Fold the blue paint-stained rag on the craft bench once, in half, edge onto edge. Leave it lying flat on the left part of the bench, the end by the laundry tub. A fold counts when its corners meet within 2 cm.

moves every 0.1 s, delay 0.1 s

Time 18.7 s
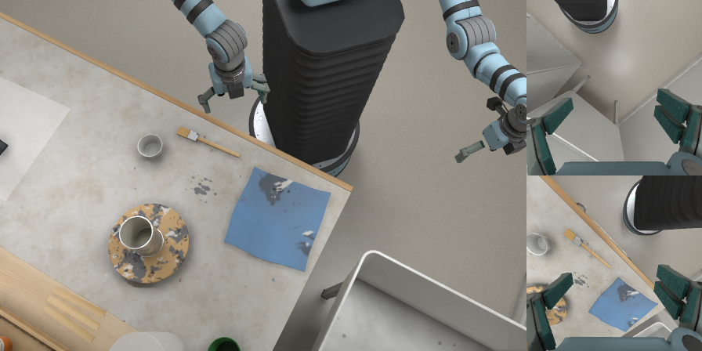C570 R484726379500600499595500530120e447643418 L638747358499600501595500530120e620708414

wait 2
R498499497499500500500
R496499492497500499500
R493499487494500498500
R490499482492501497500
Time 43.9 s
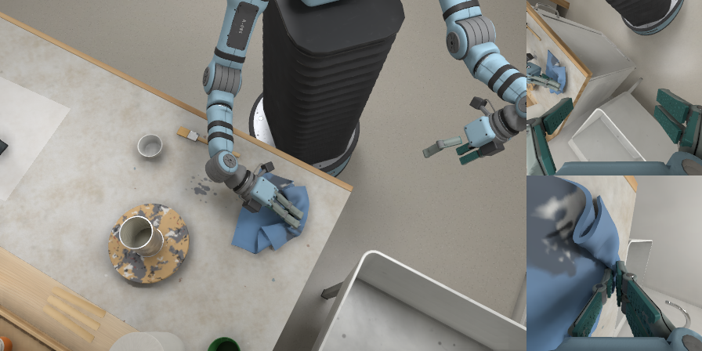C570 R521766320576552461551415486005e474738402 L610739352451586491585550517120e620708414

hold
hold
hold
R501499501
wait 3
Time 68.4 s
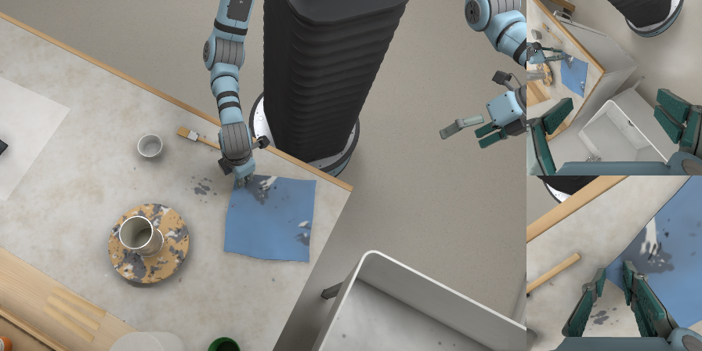C570 R486768348499600500556500417028e476718407 L610714352451586491585550517120e620682414

R500503501499500499500
R499503501498500499500
R500502501499500499500
R500502500
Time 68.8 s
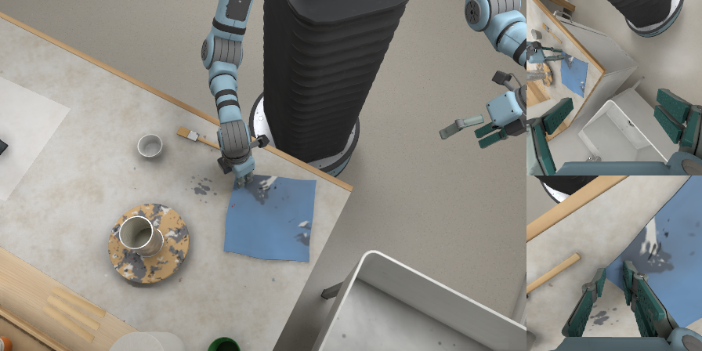C570 R486768349500600497556498417028e475719408 L610714352451586491585550517120e620682414

hold
R500503500
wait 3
R500502500500500500490
R500503499500500500490
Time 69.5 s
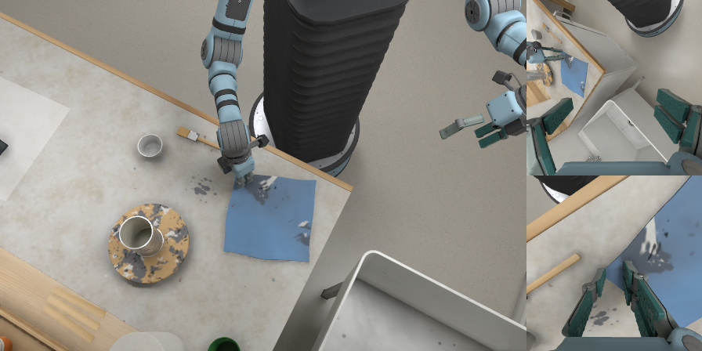C570 R486768349501600498556498417028e475719408 L610714352451586491585550517120e620682414

R501503498500500500490
R501502498
R501502498
hold
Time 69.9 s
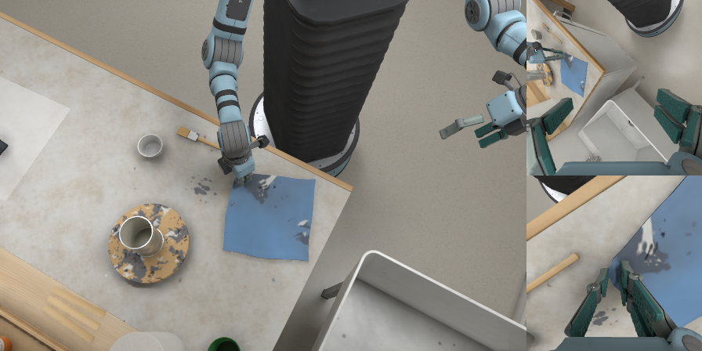C570 R486768348501600498556498417017e475719408 L610714352451586491585550517120e620682414

hold
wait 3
R501502499500500500493
hold
R502503498
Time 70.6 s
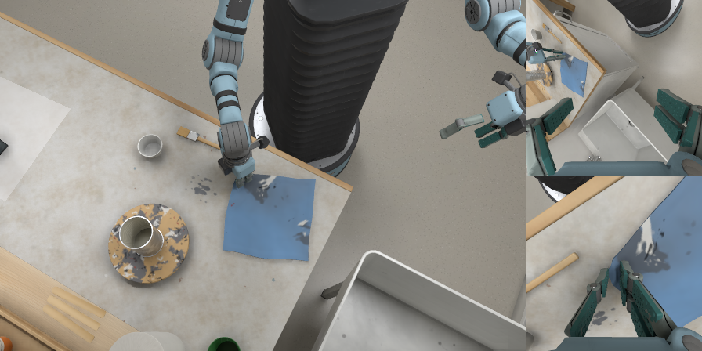C570 R486768348500600497556498417016e476718408 L610714352451586491585550517120e620682414

hold
R501502498
hold
hold
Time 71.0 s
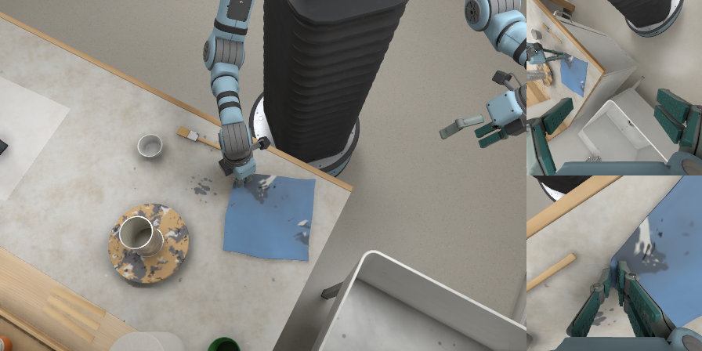C570 R487768347500600497556498417010e477718407 L610714352451586491585550517120e620682414

hold
R501502499500500500495
R501502499500500500495
hold
R500502499
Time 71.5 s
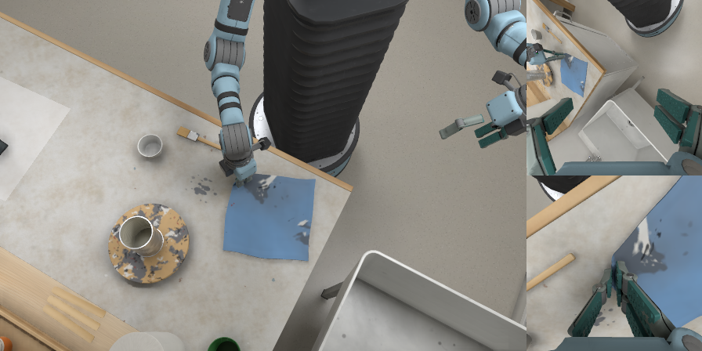C570 R487768347500600497556498417005e477718407 L610714352451586491585550517120e620682414

hold
hold
R500502499500500500490
hold
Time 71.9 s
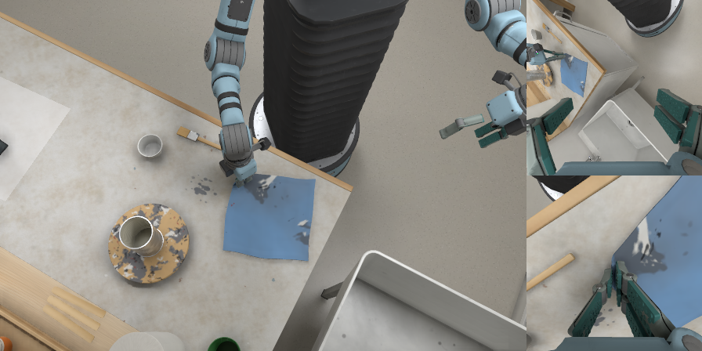C570 R487768347500600497556498417004e477718407 L610714352451586491585550517120e620682414

hold
R502493496501499500500
R504485493
R505481490501498500500
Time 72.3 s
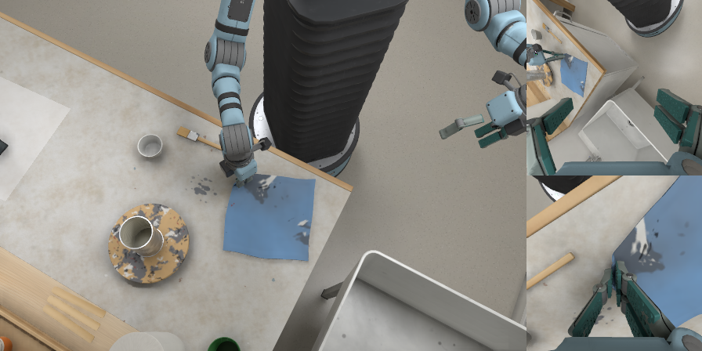C570 R488767346500600498557498418004e477718406 L610714352451586491585550517120e620683414

R506480490501496501500
R507481490501495501500
R507483490501494501500
R508484489501493501500
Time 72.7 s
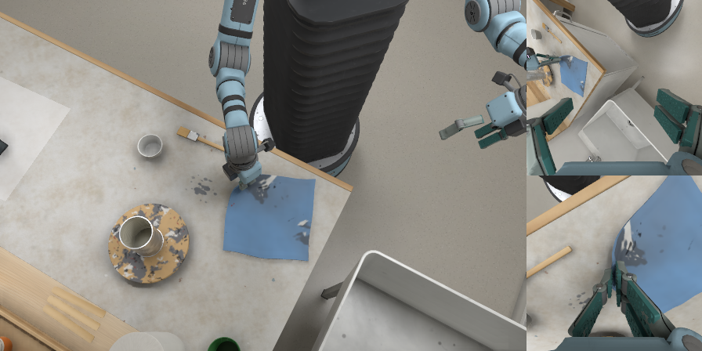C570 R490759342500600499561500421004e481715401 L610714352451586491585550517120e620682414

R509483487501492501500
R509482485501490501500
R509480483501488501500
R511482483500486501500
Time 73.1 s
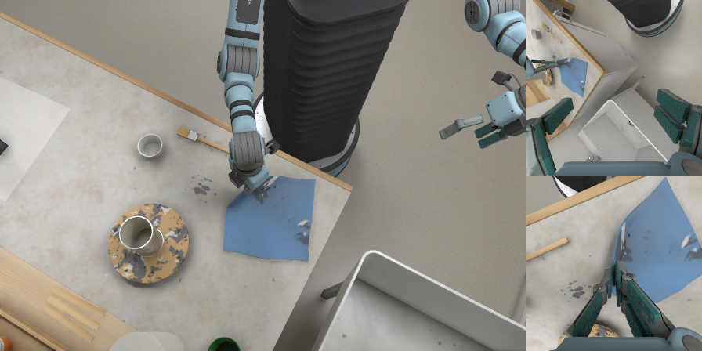C570 R494752336499600501570502429004e486709394 L610714352451587491585550517120e620683414

R513484483500484501500
R514488487500484502500
R515491490500484502500
R515494493500484501500
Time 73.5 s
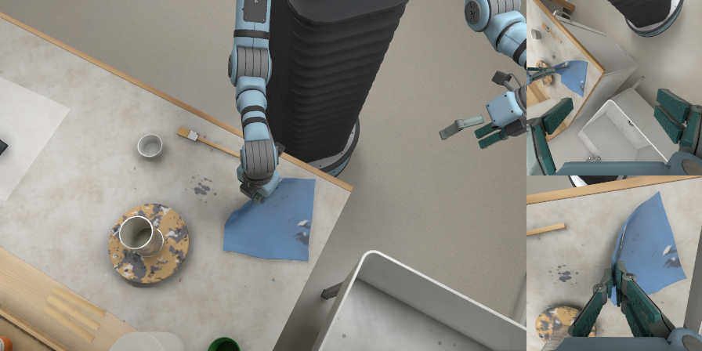C570 R499746330496600502584504446004e493702387 L610714352451587491585550517120e620683414

R515496494500484501500
R516497494500484501500
R516497495500484501500
R517497495500483501500
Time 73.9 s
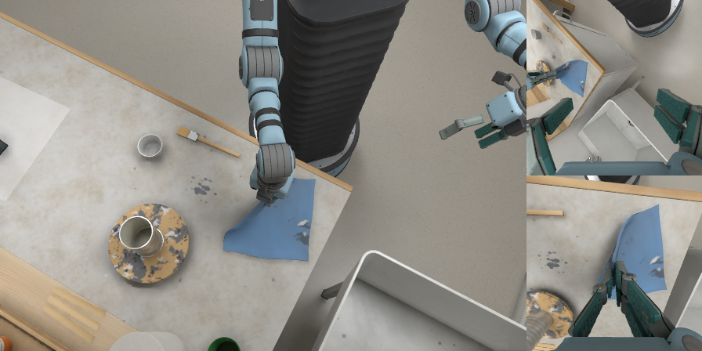C570 R505745327494600502594506466004e499698385 L610714352451587491585550517120e620683414

R515498495500484501500
R510499497500490501500
hold
hold
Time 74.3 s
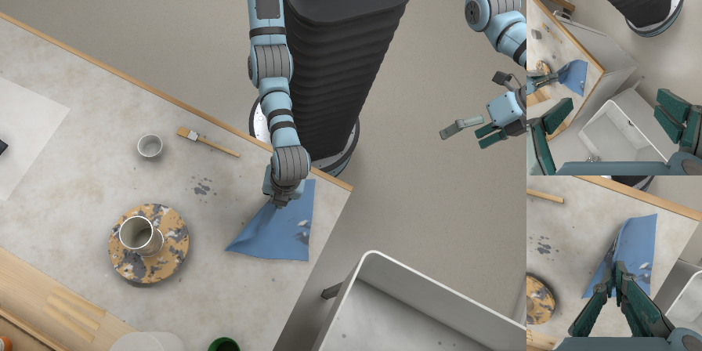C570 R511744326493600501598507484004e504695384 L610714352451586491585550517120e620682414

hold
hold
R500500500500499500500
hold
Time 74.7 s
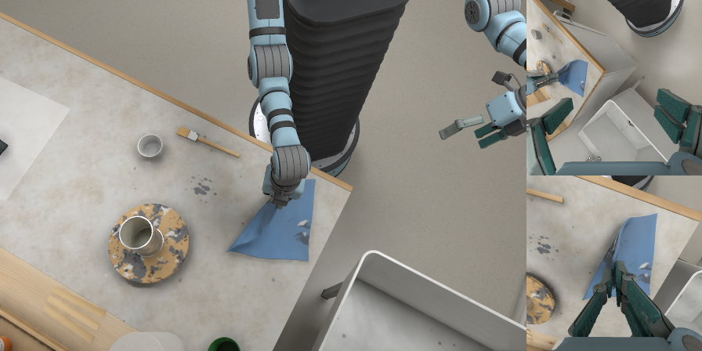C570 R510744326493600501598507483004e504696384 L610714352451586491585550517120e620682414

hold
hold
hold
hold
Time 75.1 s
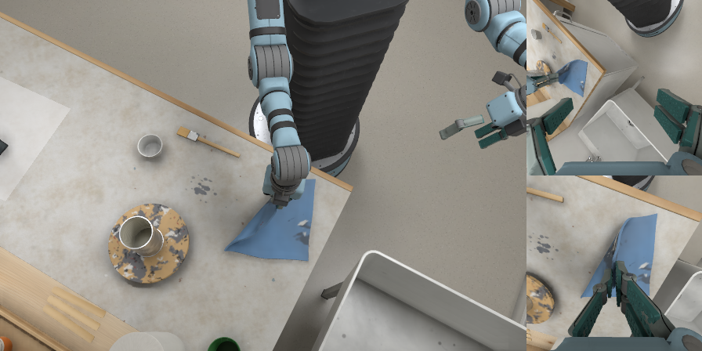C570 R511744326493600501598507484004e504696384 L610714352451586491585550517120e620682414

hold
hold
hold
R507501500500495501500
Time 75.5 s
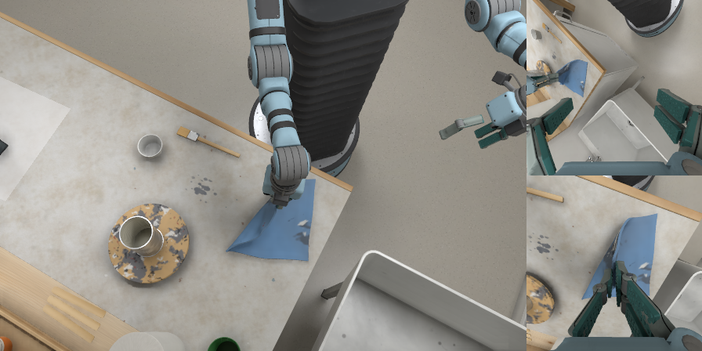C570 R511744326493600501598507484004e504696384 L610714352451586491585550517120e620682414

R514502499500491502500
R517504500500488503500
R517504501500487502500
R515506502500487502500
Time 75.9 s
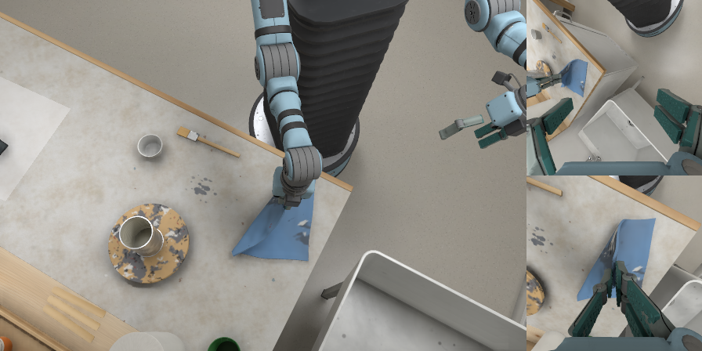C570 R516745326490599500599510497004e508695384 L610714352451586491585550517120e620682414

R514506503500488502500
R513507505500488502500
R511507506499488502500
R511508509500487503500
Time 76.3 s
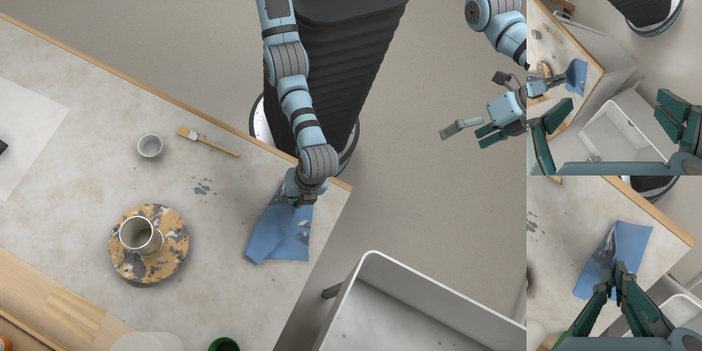C570 R521748327487599498598513514004e513696386 L610714352451586491585550517120e620682414

R511508510500487503500
R511509512500487502500
R509509513499487502500
R506506509
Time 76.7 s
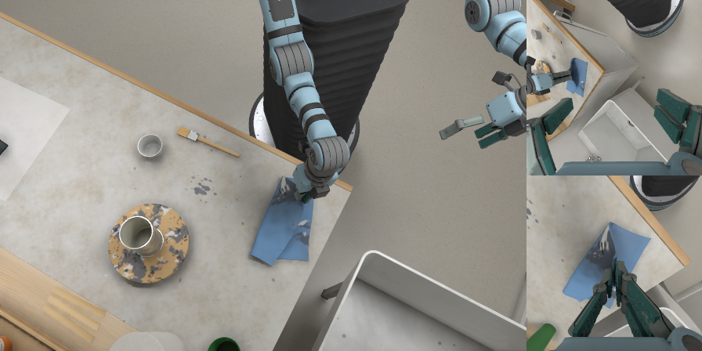C570 R526752332485599494593516532004e516702390 L610714352451586491585550517120e620682414

R502503504500497501500
hold
hold
hold
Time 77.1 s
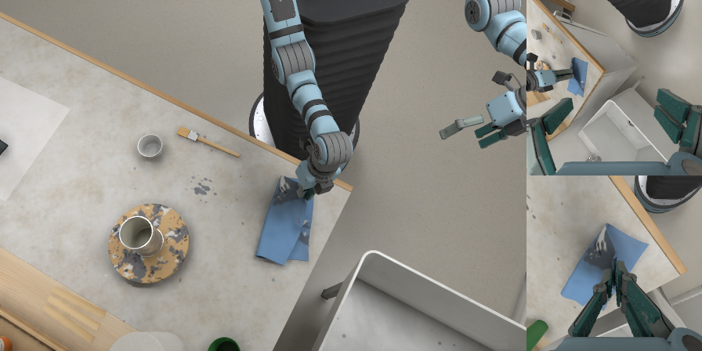C570 R527753333484598493591518536004e517706393 L610714352451586491585550517120e620682414

hold
R502502504500497500500
R504504507500493500500
R506506509501491500500
R506507509501492500500
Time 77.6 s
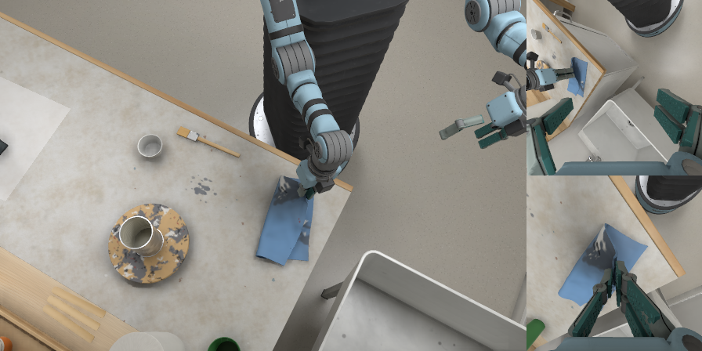C570 R528754334484598492590518540004e517707395 L610714352451586491585550517120e620682414

R505507509500493500500
R505507509500493500500
R504507509501493500500
R504508508501494500500
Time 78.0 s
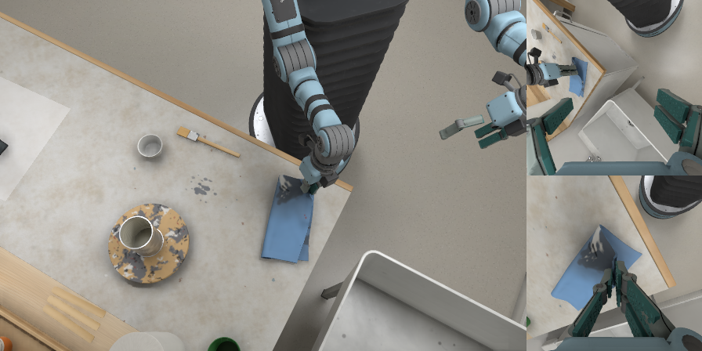C570 R530756338485598490585517550004e518711399 L610714352451586491585550517120e620682414

R503508507500495500500
R502508507500495500500
R501505505500496500500
hold
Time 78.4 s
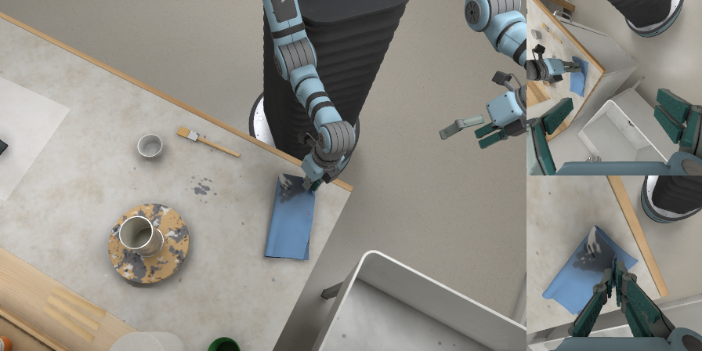C570 R531760341486598490581517556004e519714402 L610714352451586491585550517120e620682414

hold
hold
R500500500500500501500
R501499501498500503500
R502498502496500506500
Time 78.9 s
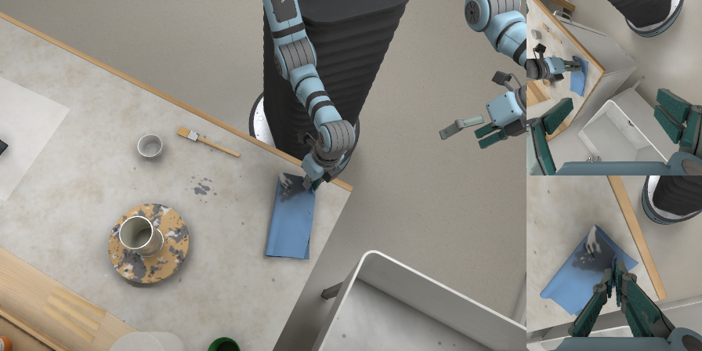C570 R531760342486598490580518558004e519715403 L610714352451586491585550517120e620682414

R502498503494500507500
R501498502494500508500
R501499503495500508500
R502499502495500508500
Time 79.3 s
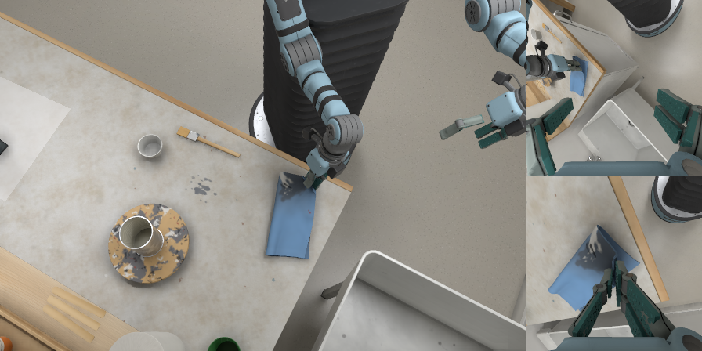C570 R532760342478596483578528556004e523716407 L610714352451586491585550517120e620682414

R501498502495500508500
R501498502495499507500
R501499502497499504500
R501500501499500502500
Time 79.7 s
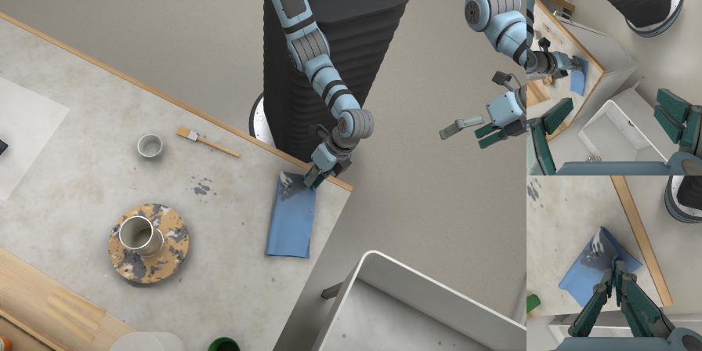C570 R532759343468592476574540554004e527717411 L610714352451586491585550517120e620682414

hold
hold
R500499500500500500540
R499499500500500500540
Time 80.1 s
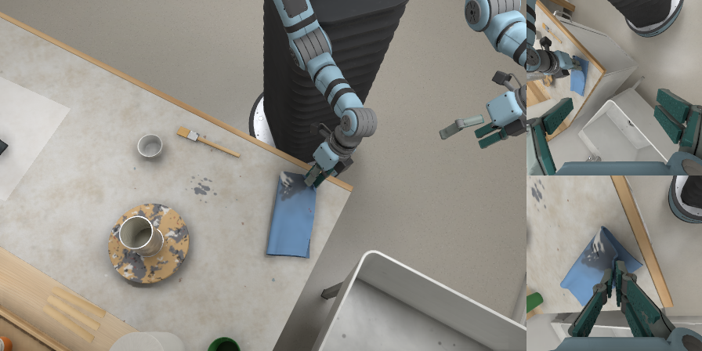C570 R533759343467591476574541553004e528717411 L610714352451586491585550517120e620682414

R500499500500500500540
R500500500500500500540
R500500500500500500528
hold
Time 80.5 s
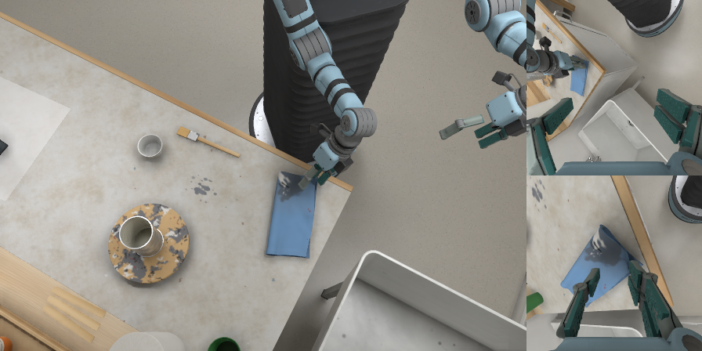C570 R532759343466591476574541553056e528717411 L610714352451586491585550517120e620682414

hold
hold
hold
R500498501
R501497501
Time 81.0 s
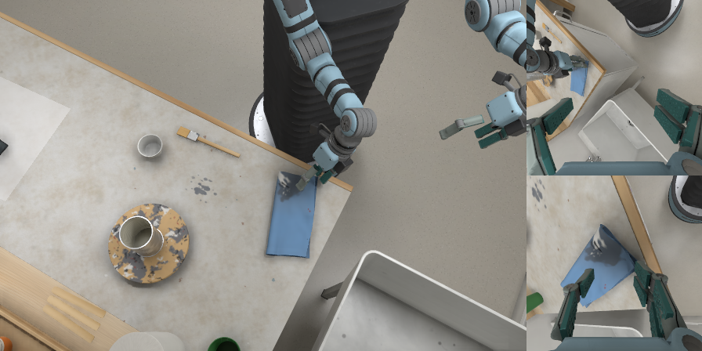C570 R532759343466591476574541553064e528717411 L610714352451586491585550517120e620682414

hold
hold
hold
R500495500500501498540
R500490500501501496540
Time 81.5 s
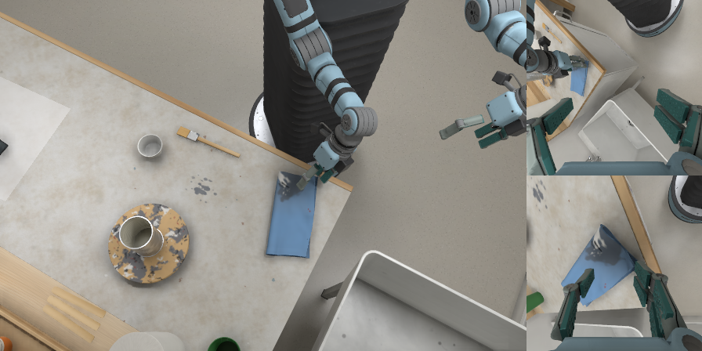C570 R533758343467591476574541553064e528717411 L610714352451586491585550517120e620682414

R499487500501502495540
R498487500501503495540
R498487499501504495530
R498488499500504495500
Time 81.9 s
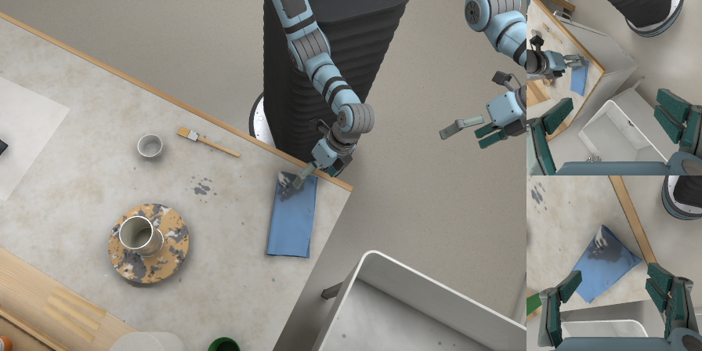C570 R532753343472593477578536552109e527716410 L610714352451586491585550517120e620682414

R498487499500504494500
R497486500499504494500
R495486501496505493500
R492487503494506493500
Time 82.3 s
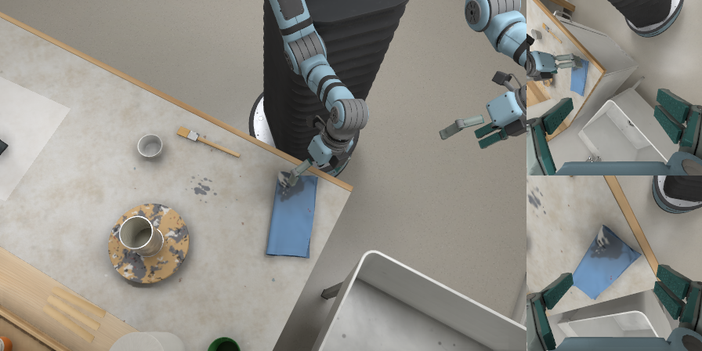C570 R532748343479595478583529547120e525716408 L610714352451586491585550517120e620682414

R489487505492507492500
R487487506490508492500
R486487506489508492500
R485488505489508493500
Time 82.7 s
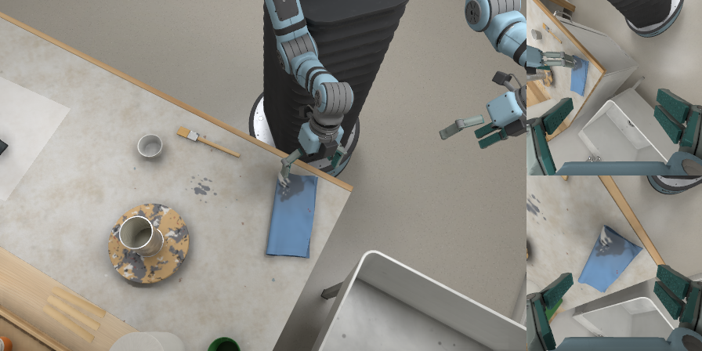C570 R528742345488594469590524536120e520720411 L610714352450586491585550517120e620682414

R485489506490508493500
R485489506491509494500
R485490507492508494500
R484491508492508495500
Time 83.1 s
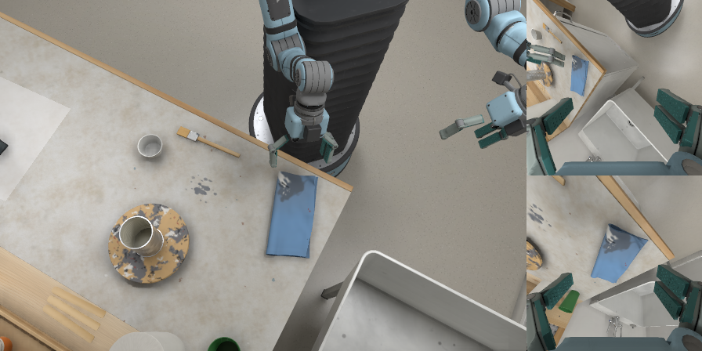C570 R522737347494590456596518522120e513725416 L610714352450586491585550517120e620682414

R483492509492508495500
R483492510491509495500
R482493511491509495500
R483494510493508495500
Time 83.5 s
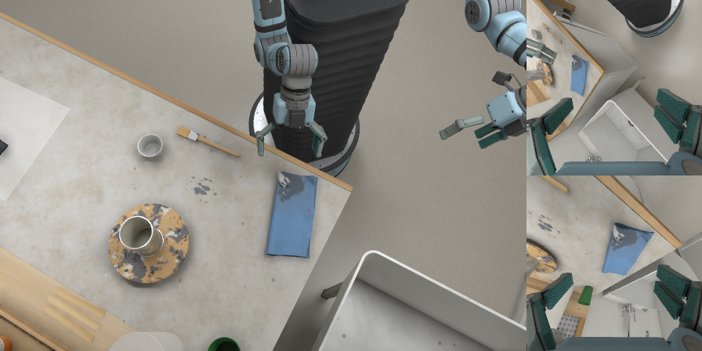C570 R515733351495584446599511509120e505729420 L610714352450586491585550517120e620682414

R489496507496505497500
hold
hold
hold
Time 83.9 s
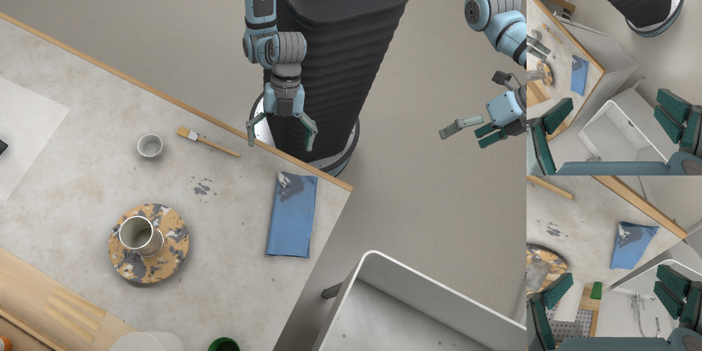C570 R511731354495580440600507501120e499731424 L610714352451586491585550517120e620682414

hold
hold
R499500500
hold
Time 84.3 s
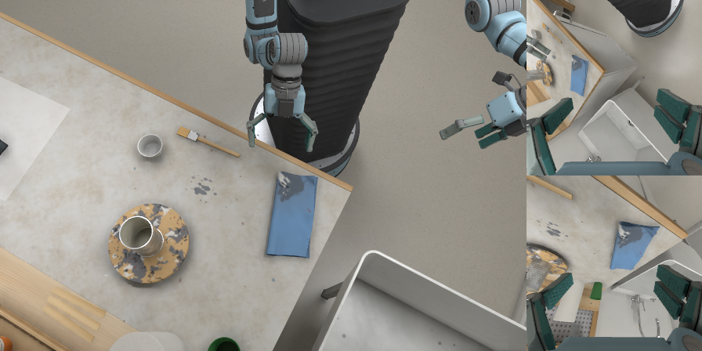C570 R511731354495580441600507501120e499731424 L610714352451586491585550517120e620682414

hold
hold
hold
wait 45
R505503497504497500460
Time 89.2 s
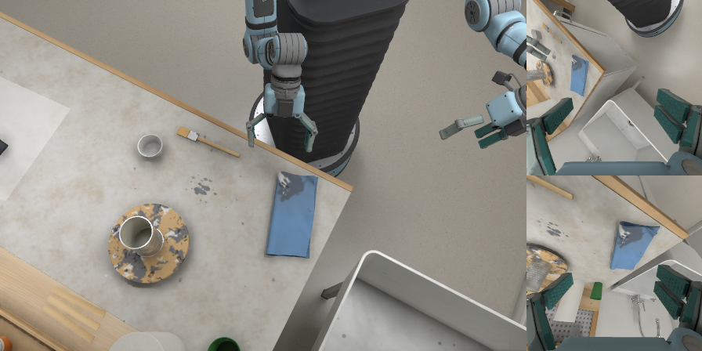C570 R511731353495580441600507501120e499730424 L610714352451586491585550517120e620682414

R511507493508494499460
R513511491510493499460
R513512491510492499460
R512512491510491499460
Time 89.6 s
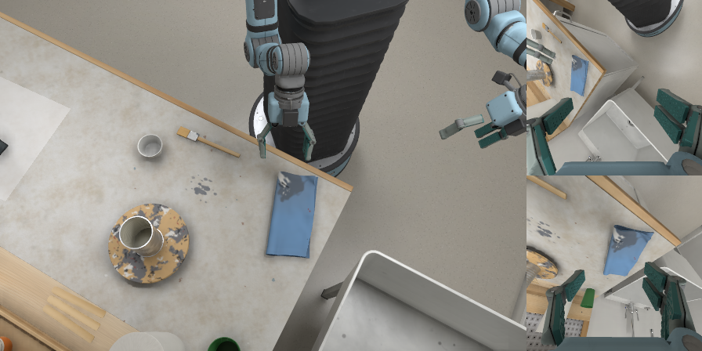C570 R515735351499586449599506509081e500729419 L610714352451586491585550517120e620683414

R512512492511491499460
R511514493511491500460
R511515493510490500468
R511516493510490500500
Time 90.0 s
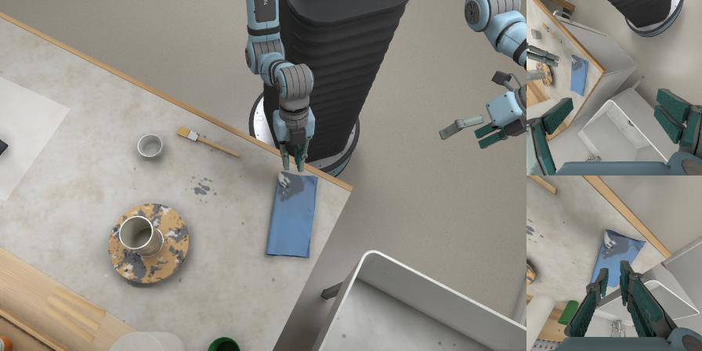C570 R519741347504593464597504523013e501725412 L610714352451587491585550517120e620683414

R511517493511490501500
R510518494511489501500
R510517494509489501500
R509516495508490502500
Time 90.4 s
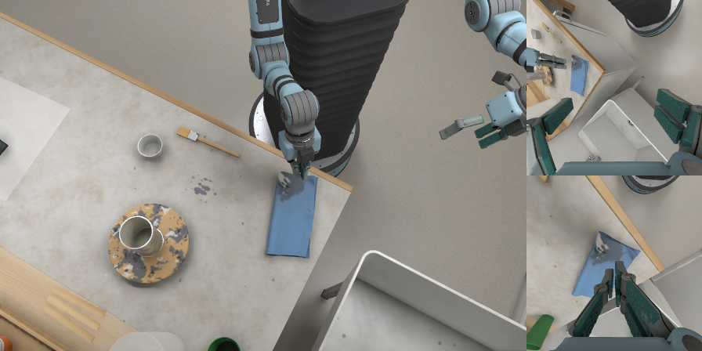C570 R524748344507598480593501537002e504721406 L610714352451587491585550517120e620683414

R508515497507491503500
R506514498506492503500
R506514498505492503500
R506514499505492503500
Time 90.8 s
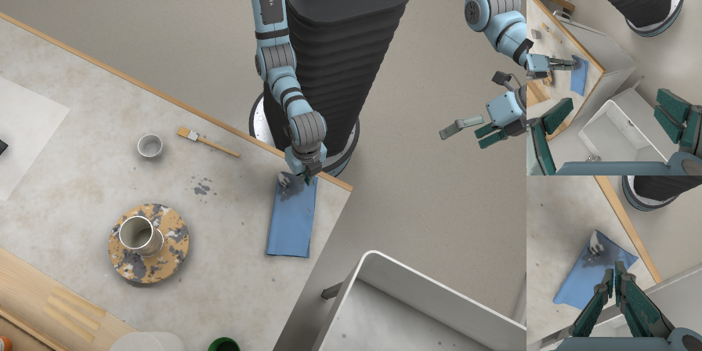C570 R527754343504600491587500549002e507717402 L610714352451587491585550517120e620683414

R506513500504492503500
R504512502504493503500
R504510502503494502500
R503506502502496501500
